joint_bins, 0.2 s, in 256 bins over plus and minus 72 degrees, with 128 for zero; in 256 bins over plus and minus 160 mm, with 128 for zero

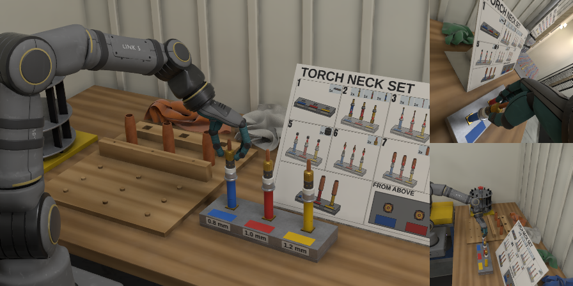R joints -28 8 -41 106 -33 55 79, 456 -161 154, -1 1 -100, 27 -96 -1, 22, tips 13 21 104, 18 56 105, 3 55 105. Torso joints 470. Base. Camera -610 -789 792, 76 47 -45, 51 -86 -5

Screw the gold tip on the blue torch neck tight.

130 119 123 135 145 108 77 72 127 129 128 128 128 128 128 130 128 128 128 128 128
